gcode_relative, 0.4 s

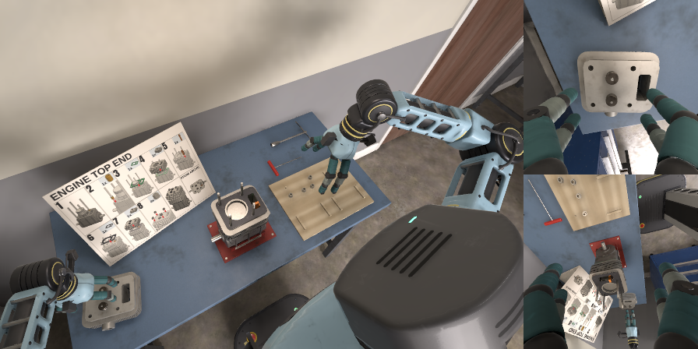R 377 -176 343, 8 30 -95, -97 25 0, 112, tips 19 -66 131, 19 66 131, -19 66 131, -19 -66 131. L 413 470 116, -1 -1 -100, -22 -98 1, 82, tips 19 51 132, 19 -48 132, -19 -48 132, -19 48 132. Base. Camera 117 174 923, 45 -30 -84, -48 -88 6

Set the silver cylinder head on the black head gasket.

T1 G91 G1 X0.4 Y-0.1 Z-0.1
T2 G91 G1 X3.2 Y0.1 Z-29.0 A0.2 B-0.3 C0.0 S52.1
T2 M100 (thumb) 0.0 -15.2 -0.6
T2 M100 (index) 0.0 16.2 -1.0
T2 M100 (middle) 0.0 16.2 -1.0
T2 M100 (ring) 0.0 -16.2 -1.0
